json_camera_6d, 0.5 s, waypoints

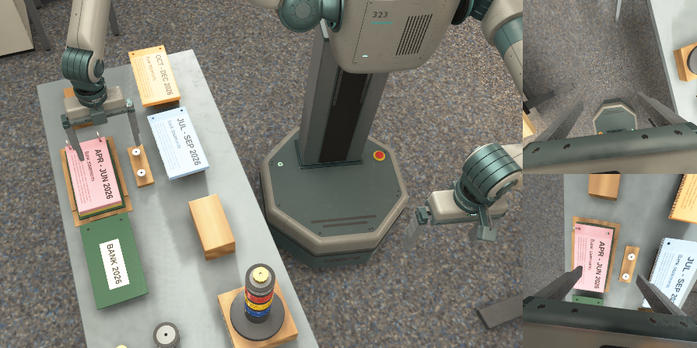R -377 -66 1306, -1 63 78, 93 -27 23, 128. L 365 134 1074, -3 54 84, -99 9 -9, 128. Base. Camera 1986, 4 -54 -84
{"right": {"position": [-0.377, -0.066, 1.306], "rotation": [-0.358, -0.729, 0.583, 0.934, -0.273, 0.232], "gripper": 0.128}, "left": {"position": [0.365, 0.134, 1.074], "rotation": [0.124, 0.837, -0.534, -0.992, 0.087, -0.095], "gripper": 0.128}, "base": [0.000, 0.000, 0.000]}

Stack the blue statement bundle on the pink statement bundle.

{"right": {"position": [-0.223, -0.108, 1.345], "rotation": [-0.367, -0.787, 0.496, 0.929, -0.291, 0.227], "gripper": 0.128}, "left": {"position": [0.365, 0.133, 1.074], "rotation": [0.124, 0.836, -0.535, -0.992, 0.086, -0.096], "gripper": 0.128}, "base": [0.000, 0.000, 0.000]}
